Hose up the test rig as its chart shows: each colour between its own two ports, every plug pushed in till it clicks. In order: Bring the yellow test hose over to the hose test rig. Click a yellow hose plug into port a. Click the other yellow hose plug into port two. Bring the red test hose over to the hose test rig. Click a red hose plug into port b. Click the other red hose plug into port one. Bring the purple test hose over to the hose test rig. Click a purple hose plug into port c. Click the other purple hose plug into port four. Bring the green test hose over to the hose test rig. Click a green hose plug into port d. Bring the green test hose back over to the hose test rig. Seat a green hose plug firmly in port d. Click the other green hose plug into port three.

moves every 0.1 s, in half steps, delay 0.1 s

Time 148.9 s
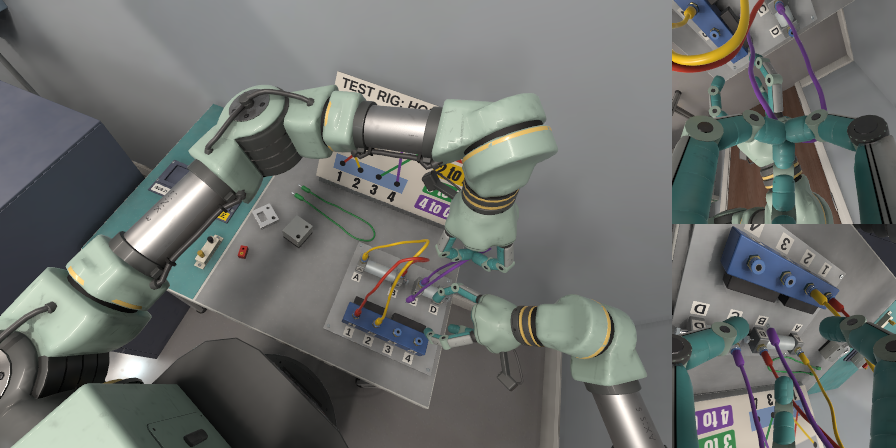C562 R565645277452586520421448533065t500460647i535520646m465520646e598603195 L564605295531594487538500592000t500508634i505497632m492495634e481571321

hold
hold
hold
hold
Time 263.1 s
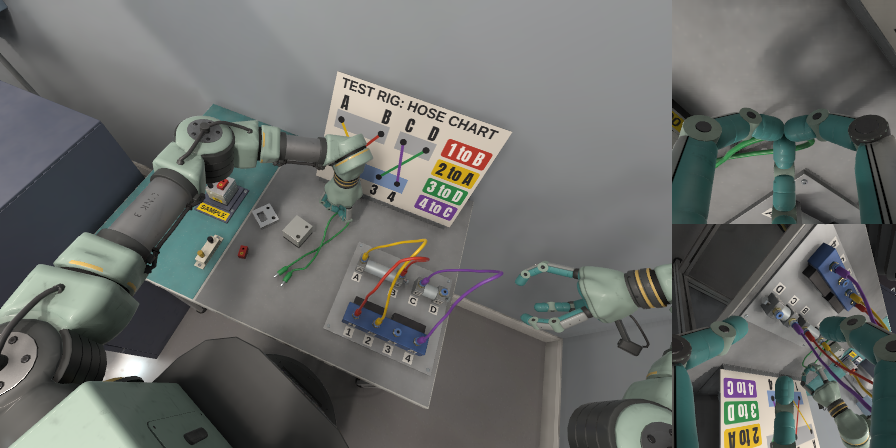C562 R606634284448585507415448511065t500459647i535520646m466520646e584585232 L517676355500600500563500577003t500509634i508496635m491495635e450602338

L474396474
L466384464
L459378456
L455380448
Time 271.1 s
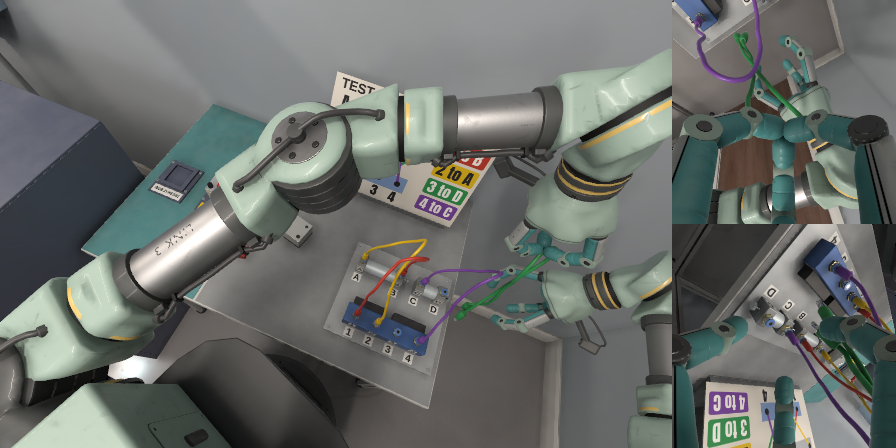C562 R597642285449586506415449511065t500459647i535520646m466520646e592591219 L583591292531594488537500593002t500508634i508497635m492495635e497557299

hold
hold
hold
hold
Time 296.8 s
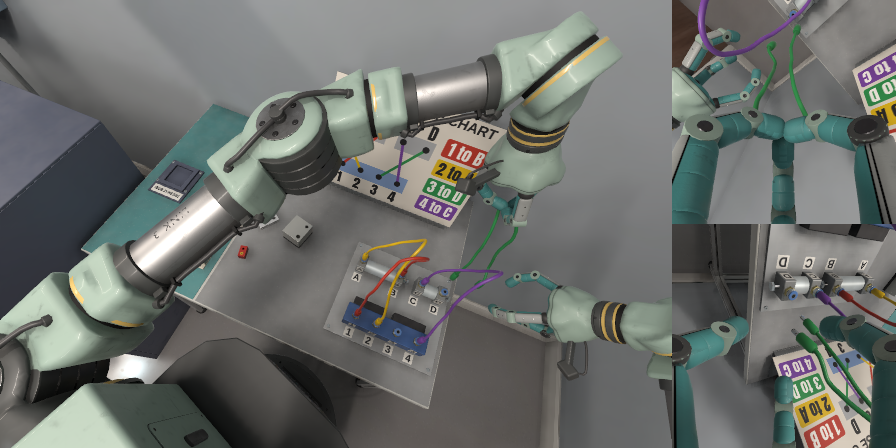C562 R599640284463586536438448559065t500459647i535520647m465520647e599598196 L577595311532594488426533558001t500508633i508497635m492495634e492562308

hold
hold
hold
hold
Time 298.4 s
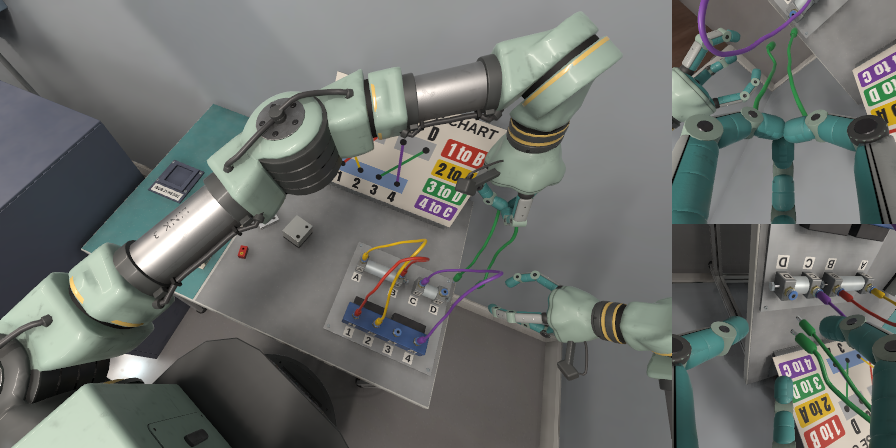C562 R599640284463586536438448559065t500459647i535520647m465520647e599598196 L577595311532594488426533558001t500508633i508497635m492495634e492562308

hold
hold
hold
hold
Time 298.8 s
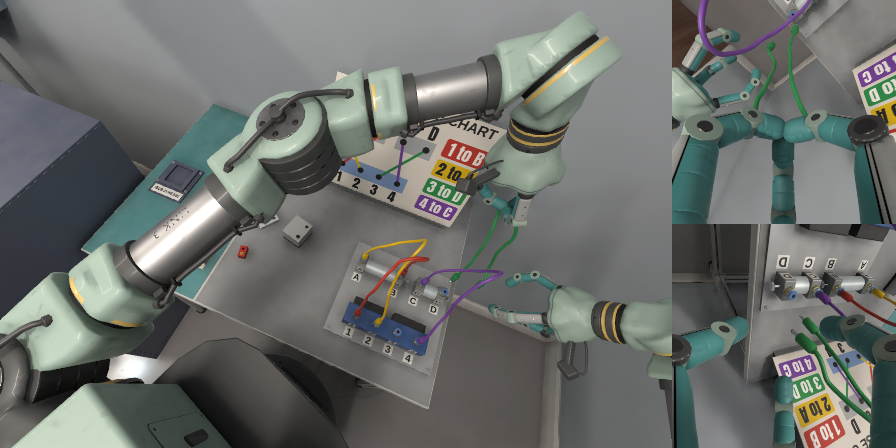C562 R599640284463586536438448559065t500459647i535520647m465520647e599598196 L577595311532594488426533558001t500508633i508497635m492495634e492562308

hold
hold
hold
hold
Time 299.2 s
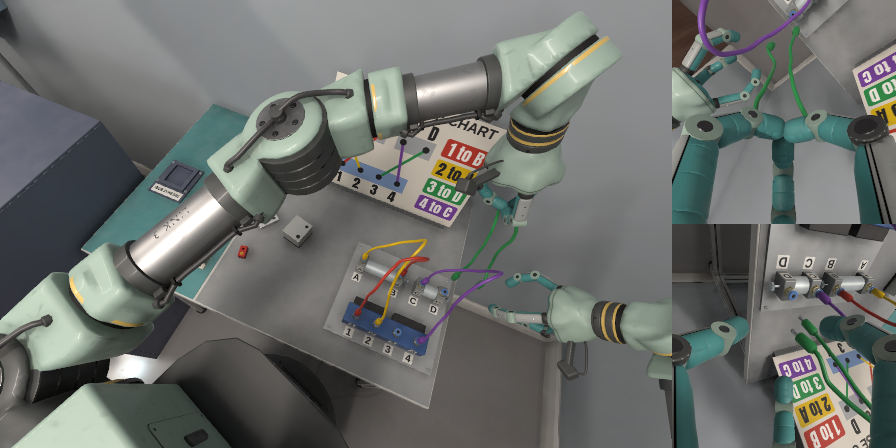C562 R599640284463586536438448559065t500459647i535520647m465520647e599598196 L577595311532594488426533558001t500508633i508497635m492495634e492562308

hold
hold
hold
hold
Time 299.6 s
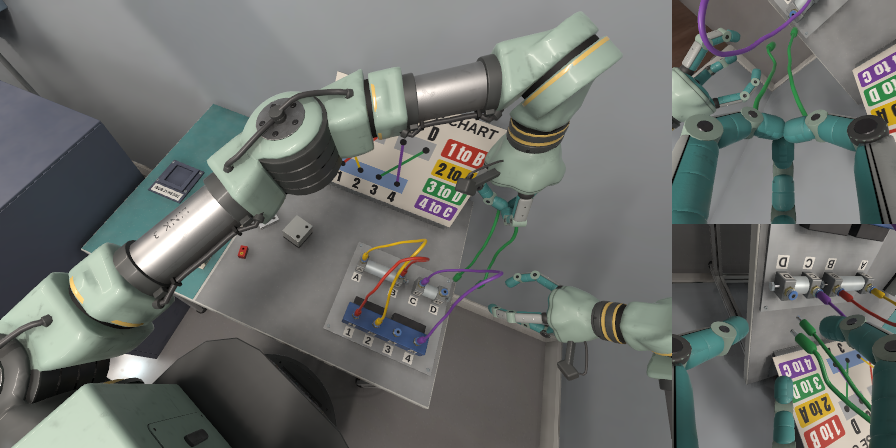C562 R599640284463586536438448559065t500459647i535520647m465520647e599598196 L577595311532594488426533558001t500508633i508497635m492495634e492562308

hold
hold
hold
hold
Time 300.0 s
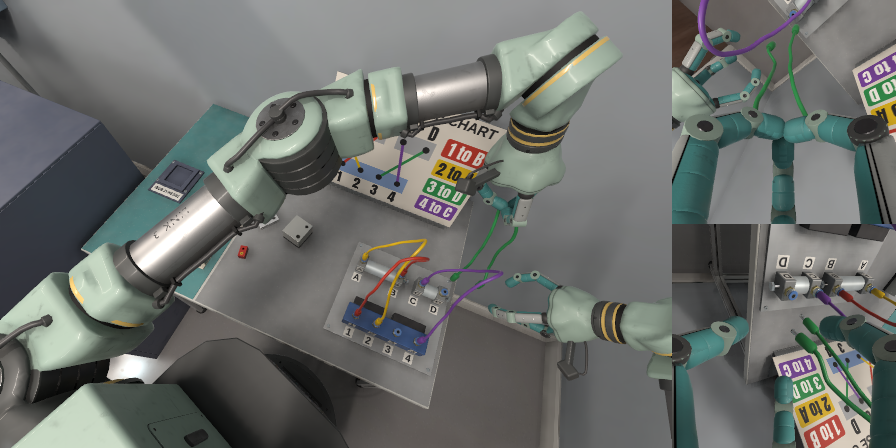C562 R599640284463586536438448559065t500459647i535520647m465520647e599598196 L577595311532594488426533558001t500508633i508497635m492495634e492562308

hold
hold
hold
hold
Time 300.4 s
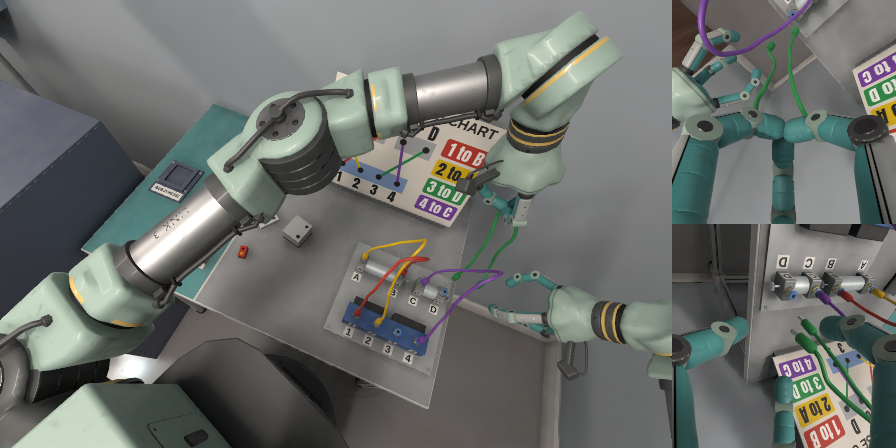C562 R599640284463586536438448559065t500459647i535520647m465520647e599598196 L577595311532594488426533558001t500508633i508497635m492495634e492562308

hold
R498498499500498500500
R498498499498496499500 L495498497501504498500
R501498498498492499500 L496498495503508499500
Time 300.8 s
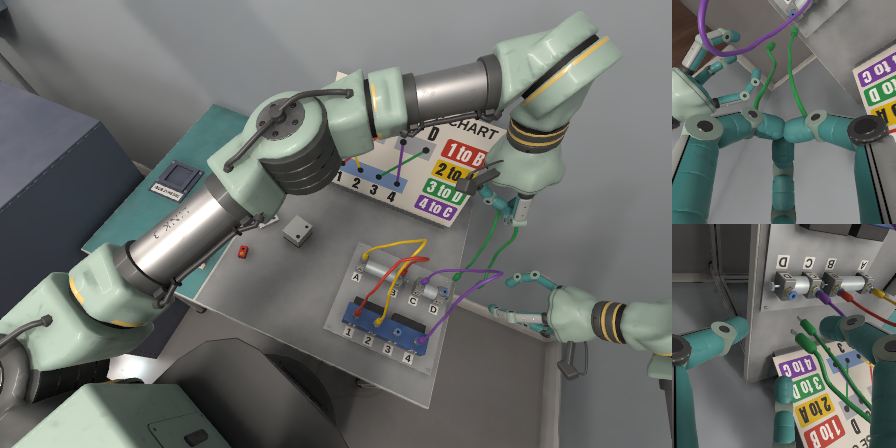C562 R599640284463586536438448559065t500459647i535520647m465520647e599598196 L577595311532594488426533558001t500508633i508497635m492495634e492562308

R503496499498488499500 L497498493504510498500
R507496500499482497500 L498498492506514499500
R509496501499478497500 L499498490507518497500
R511498502499476497500 L500498488508524495500
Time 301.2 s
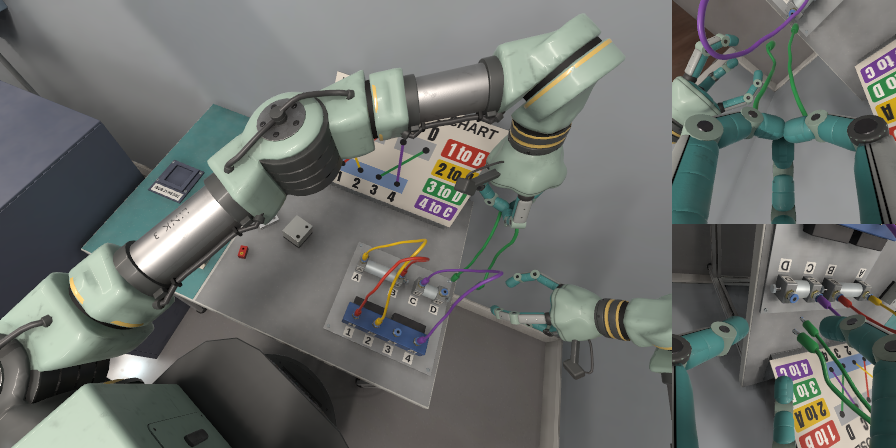C562 R600640284461586532434449555065t500459647i535520647m465520647e598597199 L577595311532594488429532563001t500508633i508497635m492495634e492562308

R511498502499474497500 L501496487509528496500
R509500501499474497500 L502498485510532495500
R506498502498474499500 L503498483512536496500
R502500501498476499500 L503498483513538494500
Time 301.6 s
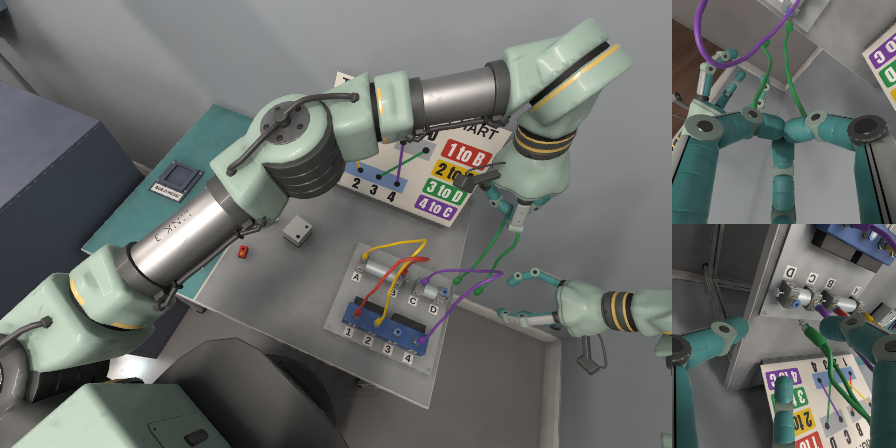C562 R602640285457587525425450544065t500459647i535520647m465520647e597594205 L579595309532594488442529576001t500508633i508497635m492495634e493562306

R498498503498480499500 L505498484513540494500
R492498505498482499500 L503498483513540494500
R490500505500484500500 L505498482513540494500
R485500505500486500500 L503498481513540494500
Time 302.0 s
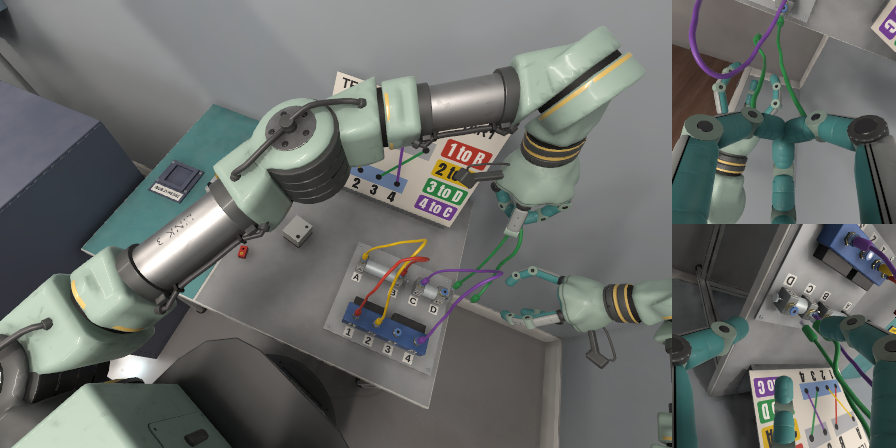C562 R603641285454587519420451534065t500459647i535520647m465520647e595591212 L581595306532594488463524590001t500508633i508497635m492495634e494561305

R485500505500486500500 L505498482513540494500
R485500505500486500500 L505498482513540494500
R487500506500486500500 L505498482513540494500m514508489
R487500506500488500500 L503498481513540494500
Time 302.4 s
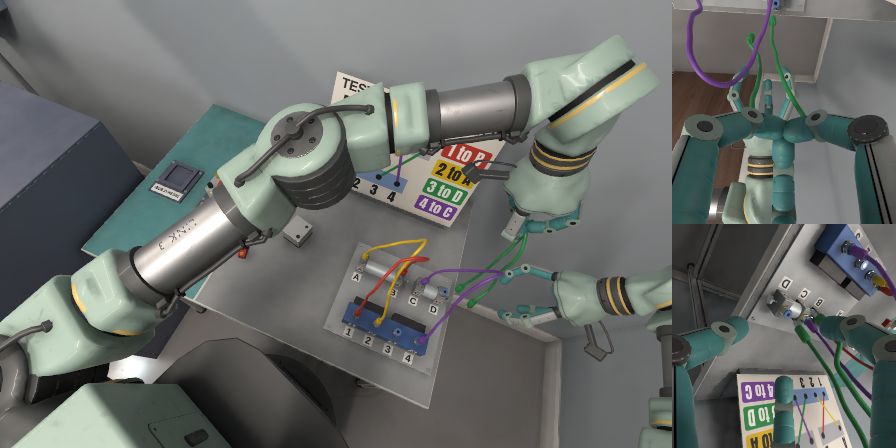C562 R601641286452587514417450526065t500459647i535520647m465520647e593591216 L582595303532594488487517598001t500508633i508497635m492495634e496561302

R488500504500488500500 L503498481515540495500
R486500503500486500500 L502498482515540495500
R485502502502486501500 L505498482513540494500
R486500503502486501500 L505498482513540494500
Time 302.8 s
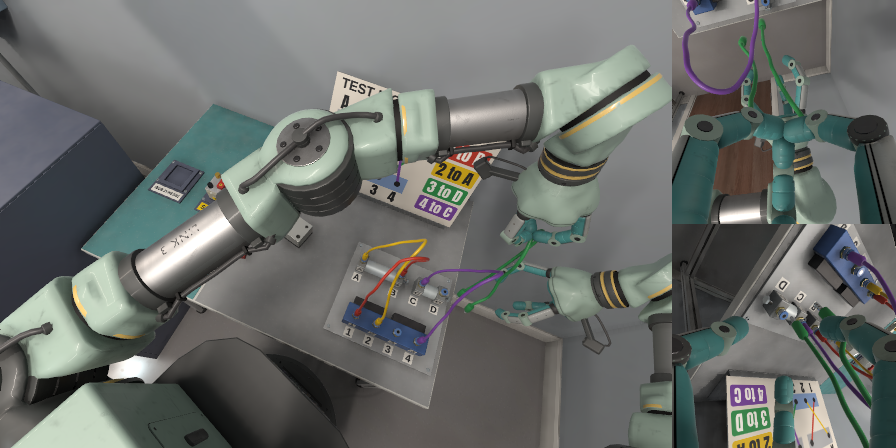C562 R600642287451587510415450519065t500459647i535520647m465520647e591590221 L584595300531594488513508599001t500508633i508497635m492495634e498560300

R487500501501488503500 L503498483513540494500
R487500501499490502500 L503498483513540494500
R488500500500492500500 L502498485513538494500
R490498501 L502498482513536494500
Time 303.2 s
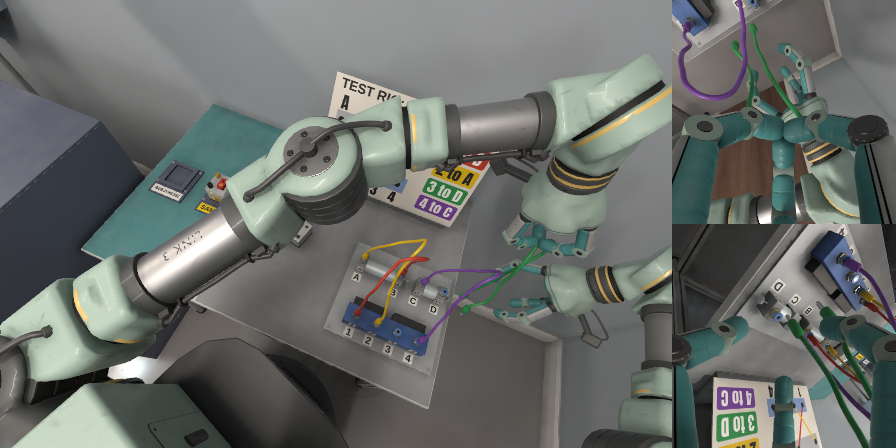C562 R599642288449586507415449512065t500459647i535520647m465520647e589590225 L586595297531594488537500593001t500508633i508497635m492495634e499560297

R492498497500498500500 L501498484510532495500
L500498486509528496500
R492498497 L499498490507522497500
L496498491507518497500
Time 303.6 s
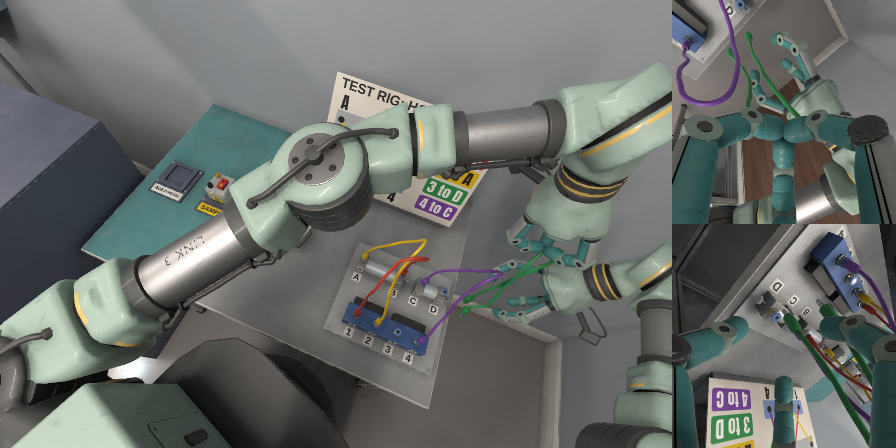C562 R598643289449586506415449510065t500459647i535520647m465520647e588590226 L588595294532594488556492583001t500508634i508497635m492495634e501560295

L494500494504514498500
L493500496504510498500
L494498498503506499500
hold
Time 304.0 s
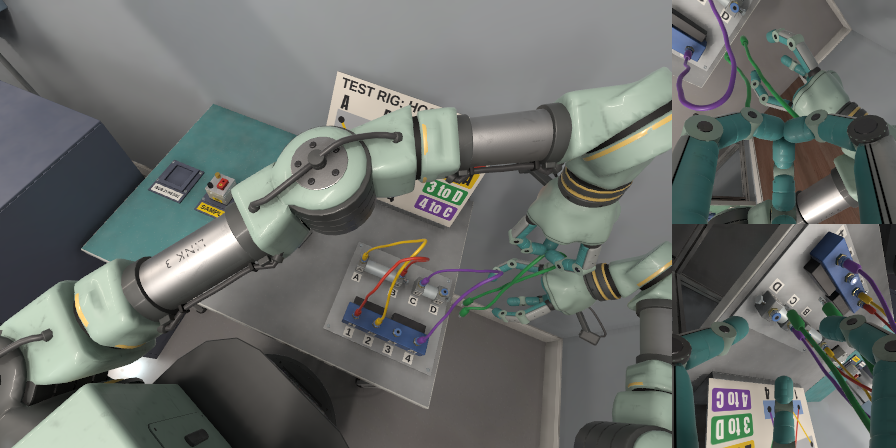C562 R598643289449586506415449510065t500459647i535520647m465520647e588590226 L588596293532594488564489576001t500508634i508497635m492495634e501560294

L495498497500502500500
hold
hold
L491498499
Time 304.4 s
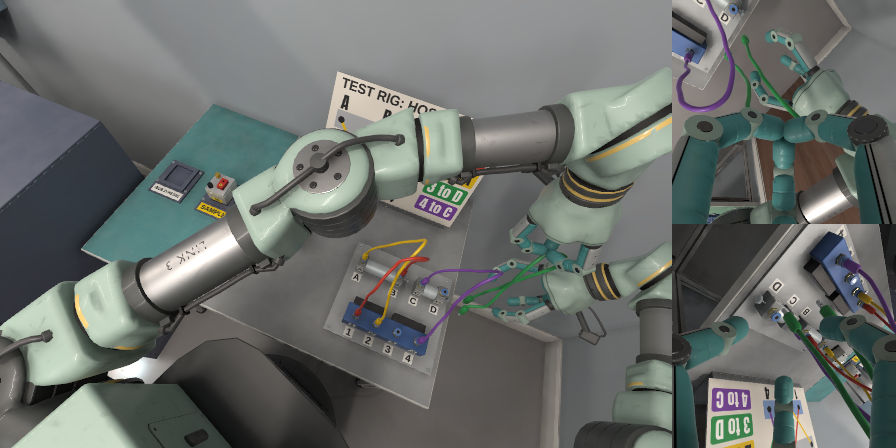C562 R598643289449586506415449510065t500459647i535520647m465520647e588590226 L588596293531594488565488575001t500508634i508497635m492495634e502560293

hold
hold
hold
hold
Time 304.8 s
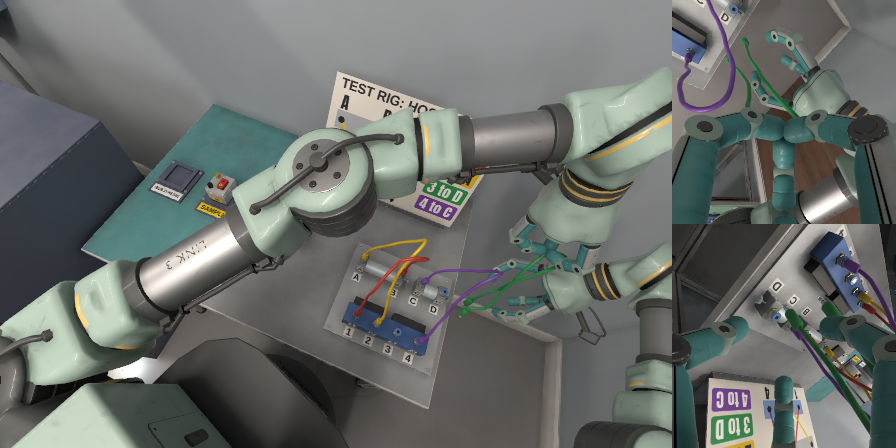C562 R598643289449586506415449510065t500459647i535520647m465520647e588590226 L588596293531594488565488575001t500508634i508497635m492495634e502560293

R492498495
R490498494
hold
hold
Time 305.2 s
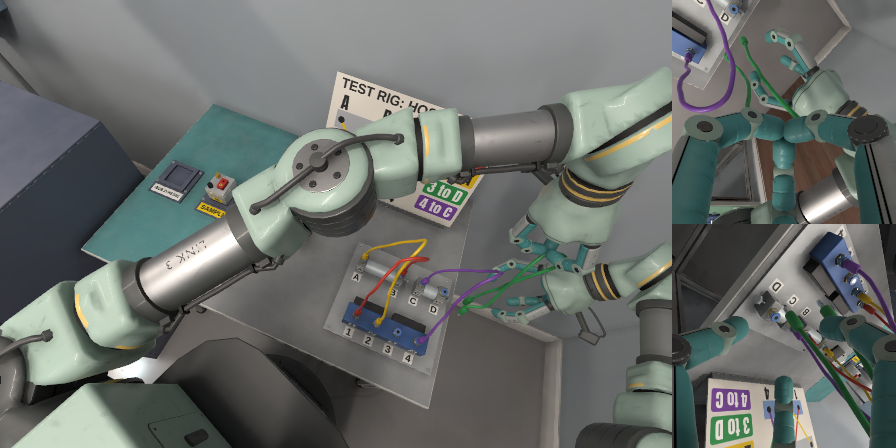C562 R598643289449586506415449510065t500459647i535520647m465520647e588590226 L588596293531594488565488575001t500508634i508497635m492495634e502560293

hold
hold
hold
hold
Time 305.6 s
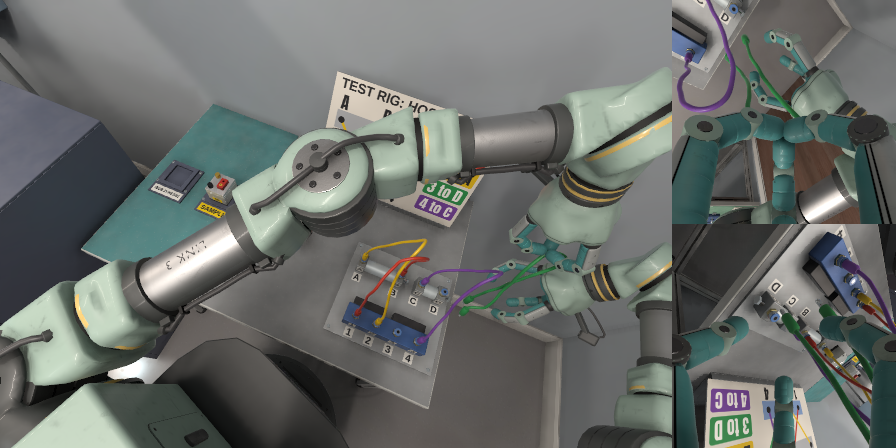C562 R598643288449586506415449510065t500459647i535520647m465520647e588590225 L588596293531594488565488575001t500508634i508497635m492495634e502560293

hold
hold
hold
hold
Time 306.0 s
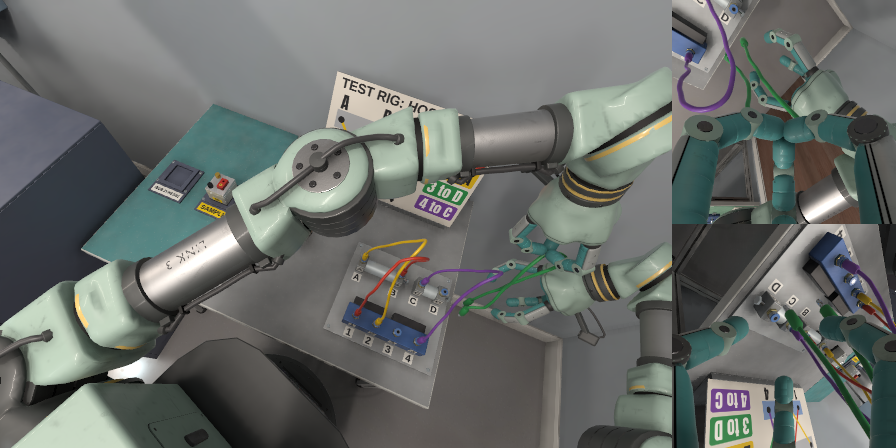C562 R598643288449586506415449510065t500459647i535520647m465520647e588590225 L588596293531594488565488575001t500508634i508497635m492495634e502560293

hold
hold
hold
hold
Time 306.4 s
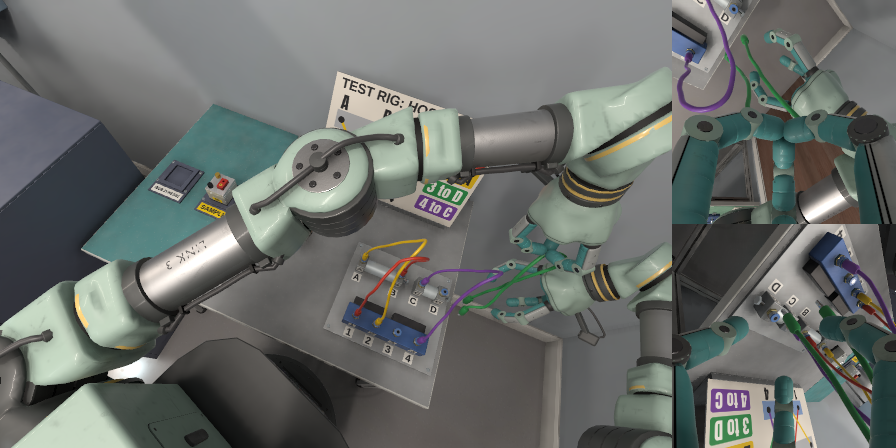C562 R598643288449586506415449510065t500459647i535520647m465520647e588590225 L588596293531594488565488575001t500508634i508497635m492495634e502560293

hold
hold
hold
hold
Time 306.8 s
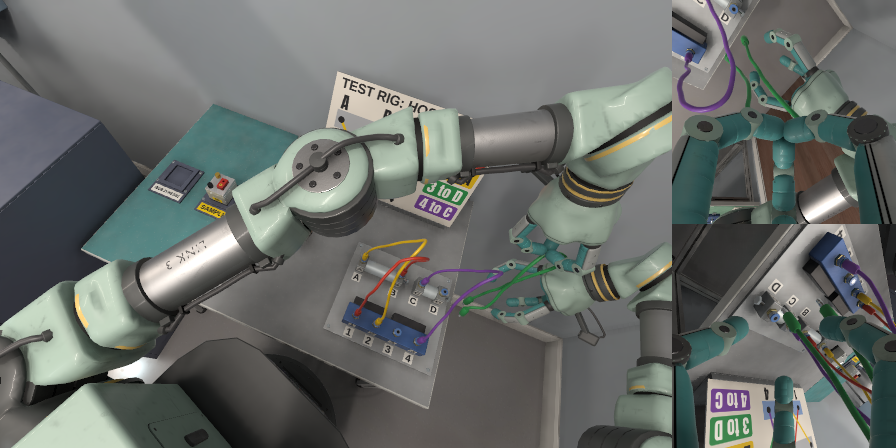C562 R598643288449586506415449510065t500459647i535520647m465520647e588590225 L588596293531594488565488575001t500508634i508497635m492495634e502560293

hold
hold
R485502498t500504500i497498500m503498500
R473510497500498500500t500512500i490494500m510494500
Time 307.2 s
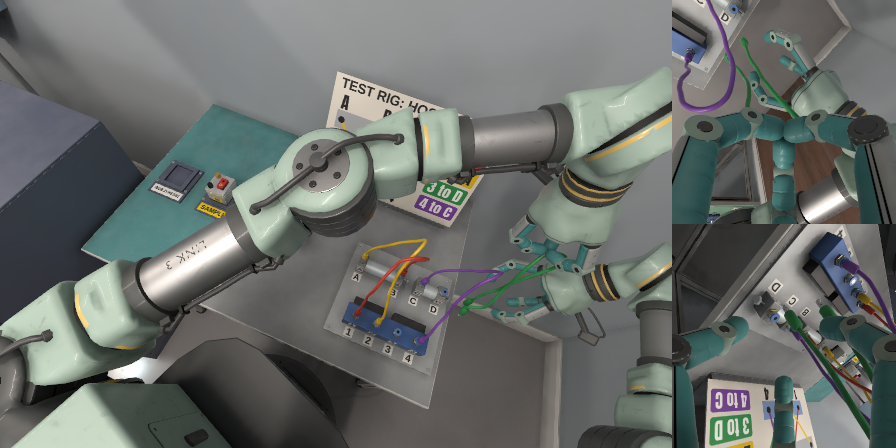C562 R598643288449586506415449510065t500459647i535520647m465520647e588590225 L588596293531594488565488575001t500508634i508497635m492495634e502560293

R459522498t500504499i494497499m506497499
R451532500t500502500i498499500m502499500
R451540502t500502500i498499500m502499500
R458542502t500509498i491495497m509495497
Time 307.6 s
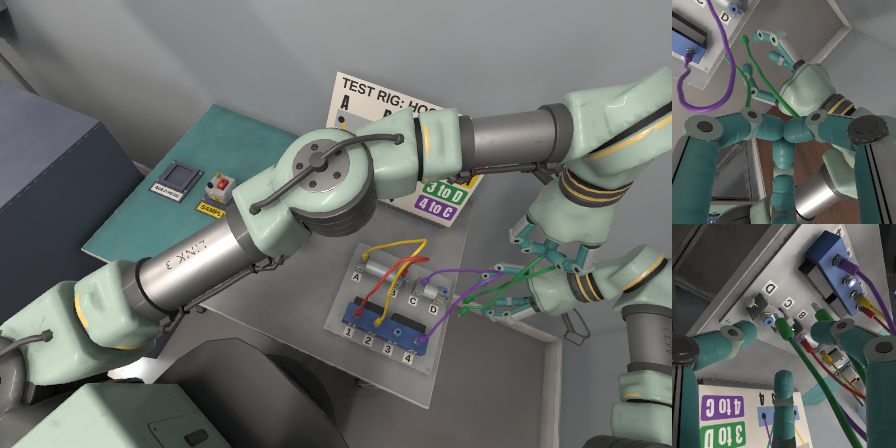C562 R592646288449586505415449509051t500466646i529517646m472516646e590593222 L588595293531594488565488575001t500508634i508497635m492495634e502560293

R470534502t500503500i497498500m503498500
R480522502t500503499i496497499m504498499
R488510500t500508498i491494497m510495497
Rt500501500i498499500m502499500
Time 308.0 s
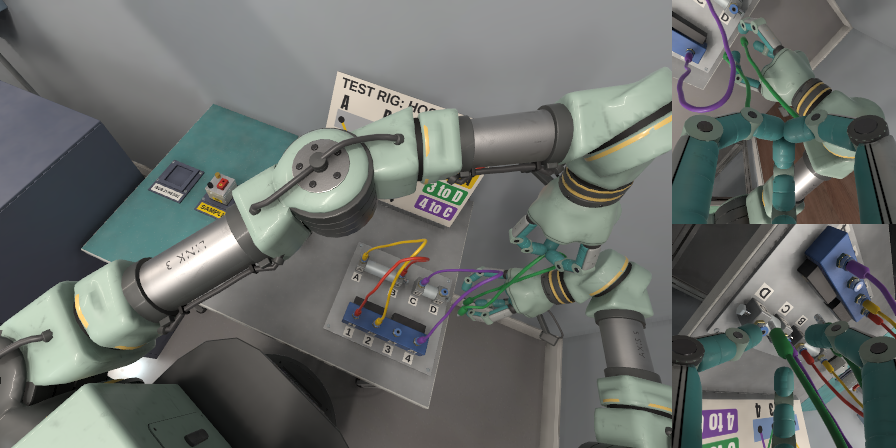C562 R587653289449586505415449509041t500471646i524514646m476514646e591598220 L588596293531594488565488575001t500508634i508497635m492495634e502560293

Rt500505499i493496498m507496498
Rt500498502i503502502m496502502
Rt500500501i499500501m500499501
Ri501501502m499501502
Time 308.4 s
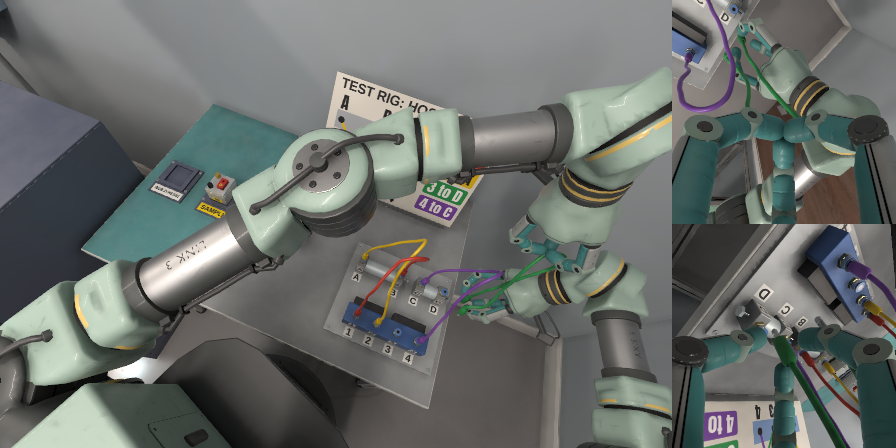C562 R587654289449586505415448509029t500476645i519511644m482511644e591599220 L588596293531594488565488575001t500508634i508497635m492495634e502560293

Rt500509500i493496501m508496501
Rt500511501i491495501m509495501
Rt500511500i491495500m509495500
Rt500505500i495497500m504497500
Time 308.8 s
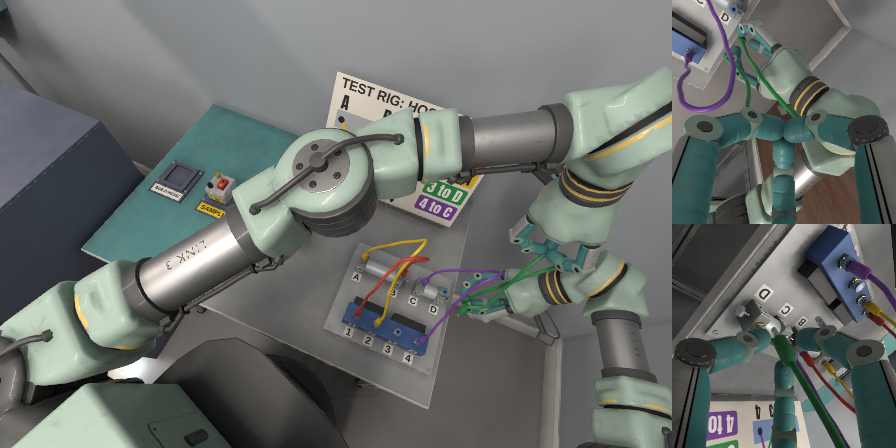C562 R587654289449586505415448509020t500481646i516509647m485509647e591599220 L588596293531594488565488575001t500508634i508497635m492495634e502560293

Ri497498498m503498498
Rt500506496i491495494m510495494
Rt500511494i484491490m516491490
Rt500512493i483491490m517491490
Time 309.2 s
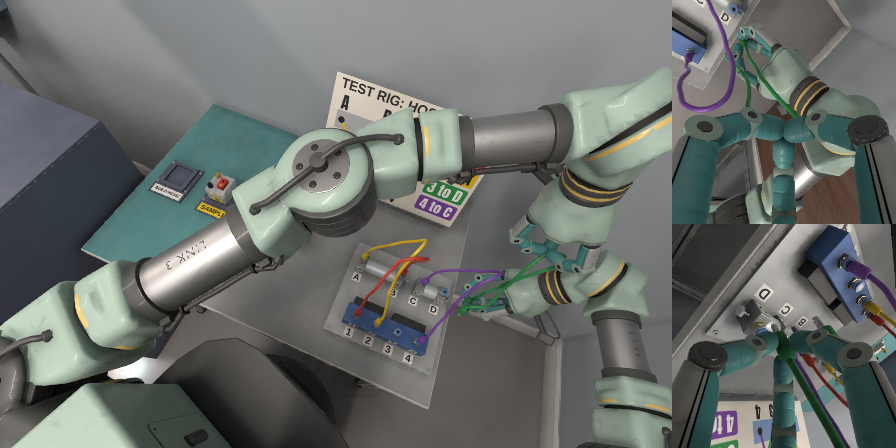C562 R587654289449586505415448509011t500486646i512506646m488506646e591599220 L588596293531594488565488575001t500508634i508497635m492495634e502560293

Rt500513493i482491489m518490489
hold
Ri482491488
hold
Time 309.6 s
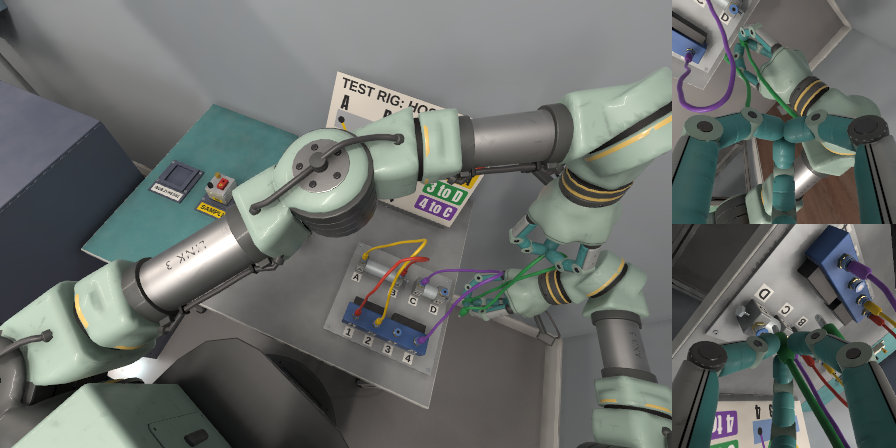C562 R587654289449586505415448509009t500488645i511506646m489505645e591599220 L588596293531594488565488575001t500508634i508497635m492495634e502560293

hold
hold
hold
R497498501
Ri482491489m518492488
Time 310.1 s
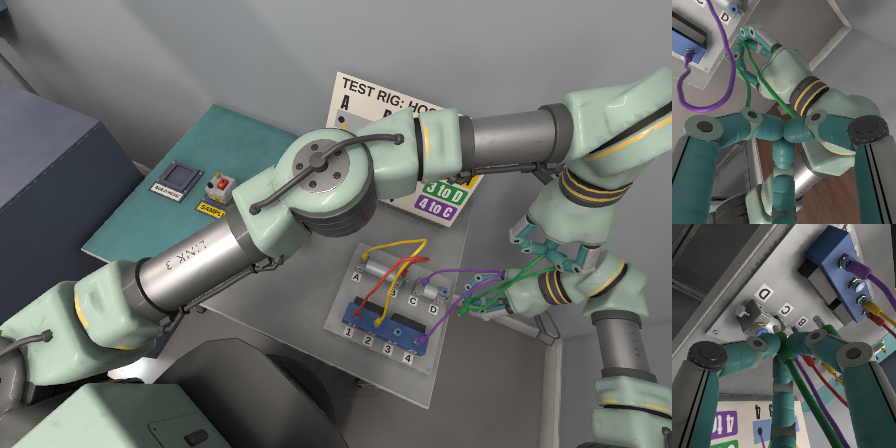C562 R587654289449586505415448509009t500488645i511505645m489505645e591599220 L588595293531594488565488575001t500508634i508497635m492495634e502560293

hold
hold
hold
hold
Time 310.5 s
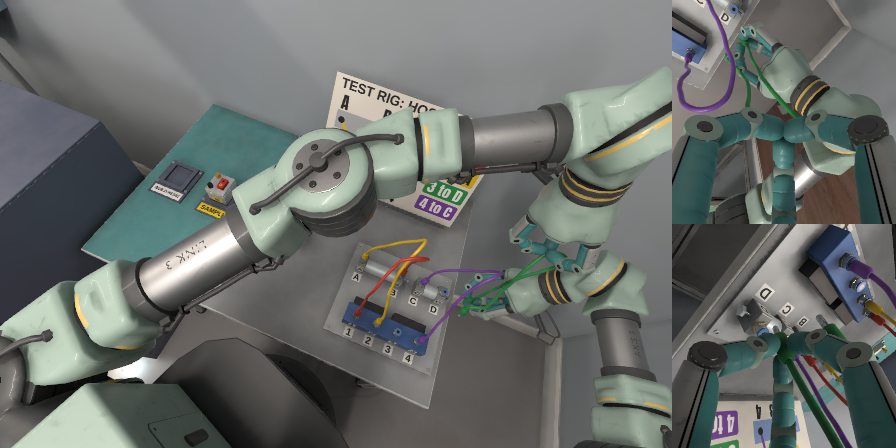C562 R587654289449586505415448509008t500488645i511505645m490505645e591599220 L588596293531594488565488575001t500508634i508497635m492495634e502560293

hold
hold
hold
hold
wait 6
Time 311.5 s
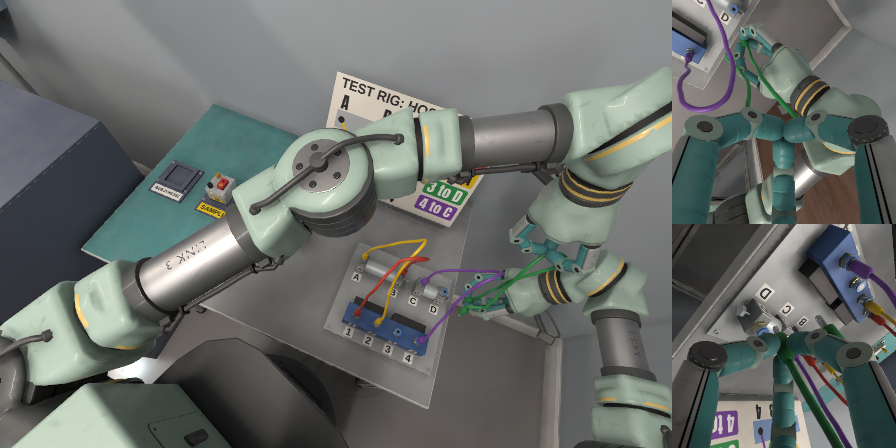C562 R587654289449586505415448509008t500488645i511505645m490505645e591599220 L588596293531594488565488575001t500508634i508497635m492495634e502560293

Rt500513493i481492489m518493489
hold
hold
hold
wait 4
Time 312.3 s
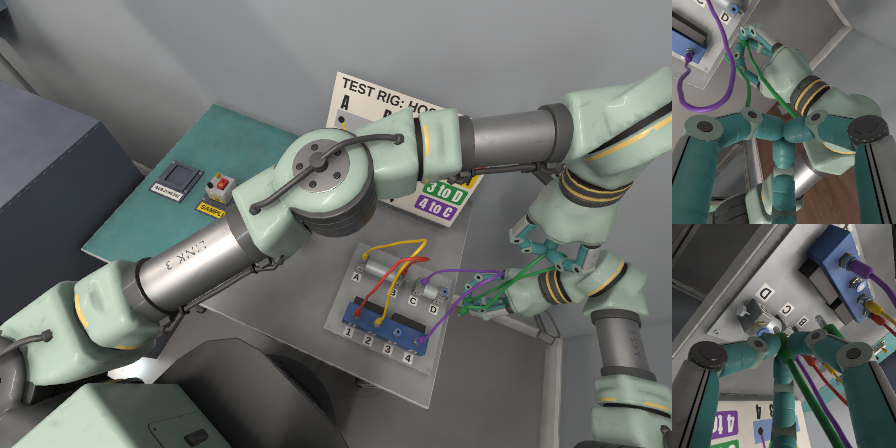C562 R587654289449586505415448509008t500488645i511506646m490506645e591599220 L588596293531594488565488575001t500508634i508497635m492495634e502560293

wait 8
Ri480492488
hold
hold
hold
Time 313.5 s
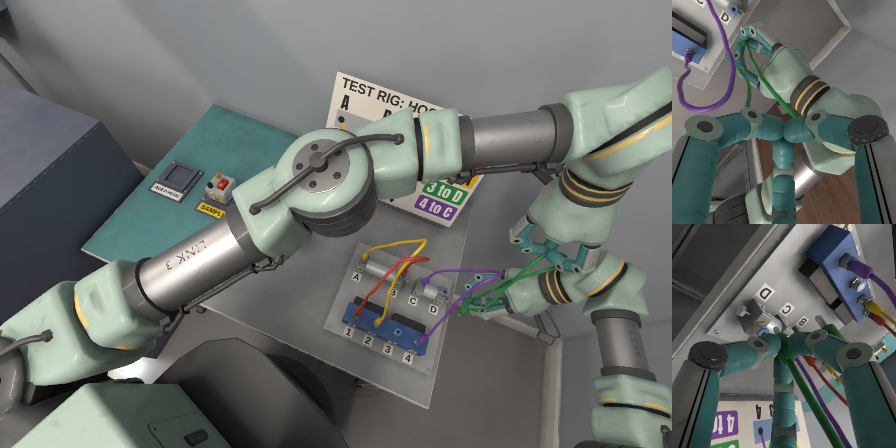C562 R587654289449586505415448509008t500488645i511506646m490506645e591599220 L588595293531594488565488575001t500508634i508497635m492495634e502560293

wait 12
Ri480492488m519493490
hold
hold
hold
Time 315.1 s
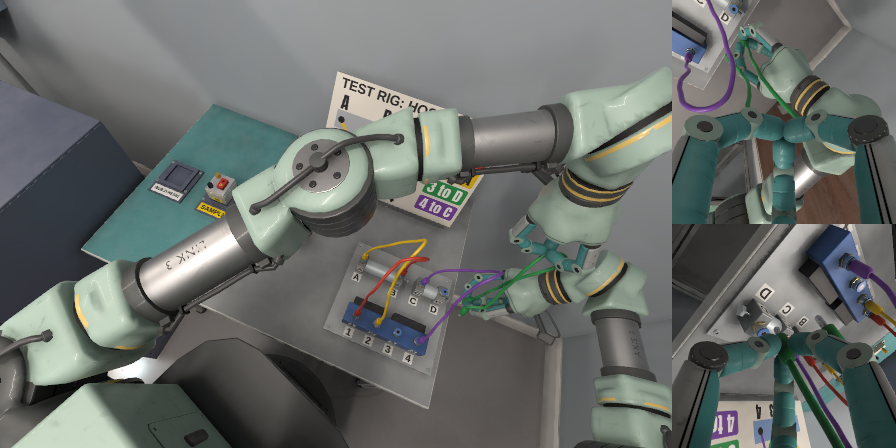C562 R587654289449586505415448509008t500489645i511507646m489506646e591599220 L588596293531594488565488575001t500508634i508497635m492495634e502560293

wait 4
Rt500511494m520493488
hold
hold
hold
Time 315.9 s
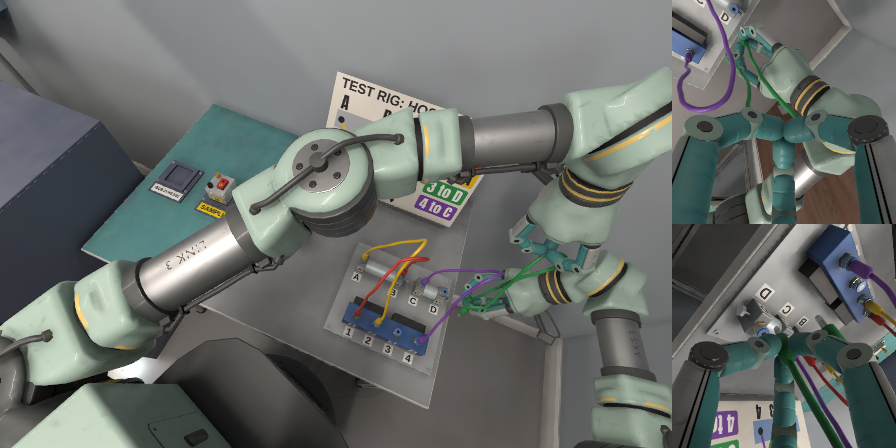C562 R587654289449586505415448509008t500489645i511507646m490507646e591599220 L588596293531594488565488575001t500508634i508497635m492495634e502560293

hold
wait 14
R494496501501500498500 L492500497
R492498505500500496500 L492502497
R488502511501500491500 L489504498
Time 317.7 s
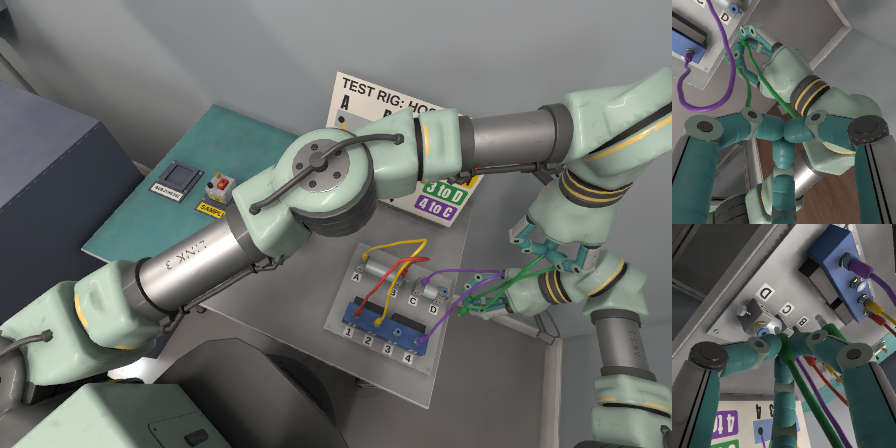C562 R587654290449586506415449509008t500489645i511507646m490507646e591599220 L588596293531594488565488575001t500508634i508497635m492495634e501560293

R483504515500500488500 L488506500
R477508521501500484500t500512494i481489488m519489488 L485510502
R474510526500500481500 L483514501
R473514528500500481500 L481518500
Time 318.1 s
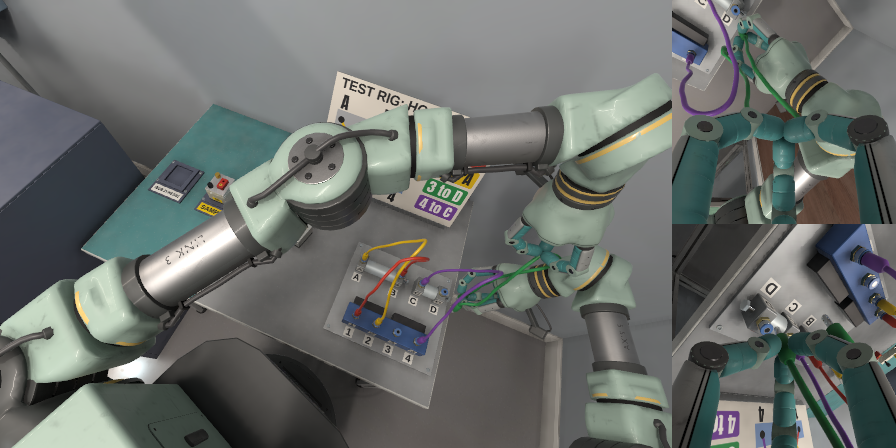C562 R585656293456590506411455509008t500489645i511506646m489506646e590599221 L587597294531594488565488575001t500508634i508497635m492495634e500561296

R477514526502500482500 L481522500
R481514519502500485500 L478526501
R485510512500500488500 L477526500
R490506508500500493500 L477524500
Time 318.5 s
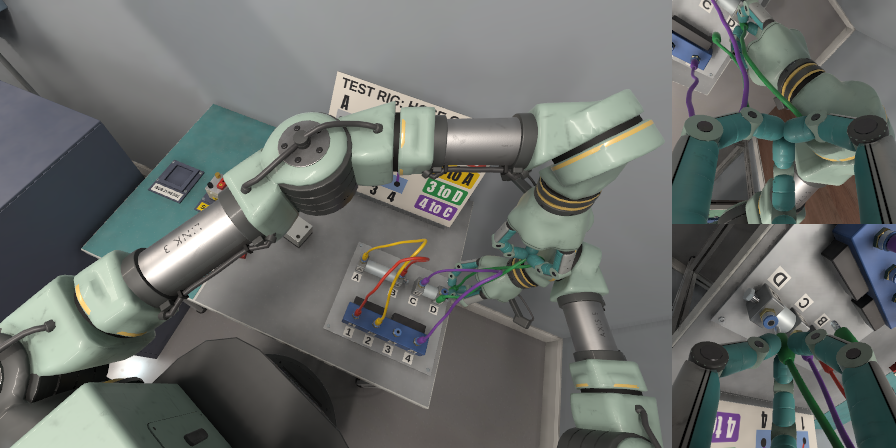C562 R582659297465594507407465509008t500488645i511506646m489506646e589599224 L584602294531594488565488575001t500508634i508497635m492495634e497563302

L478522498
L481520500
R497498498 L485518498
L488516500
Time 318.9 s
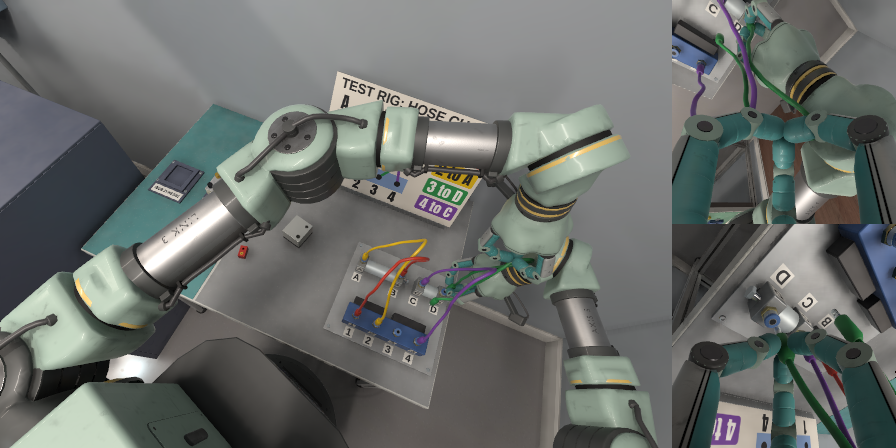C562 R581660298467594506406467509008t500488645i511506646m490506646e588600225 L581606294532594488565488575001t500508634i508497635m492495634e494566307

L489514498
L490508501
L491504499
hold
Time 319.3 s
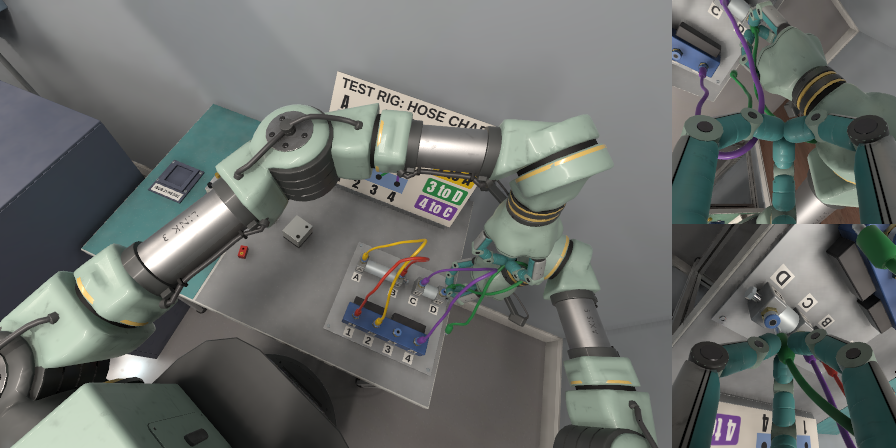C562 R581660298467594506406467509008t500488645i511506646m490506646e588600225 L580609294531594488565488575001t500508634i507496635m492495634e493568309

hold
hold
hold
hold
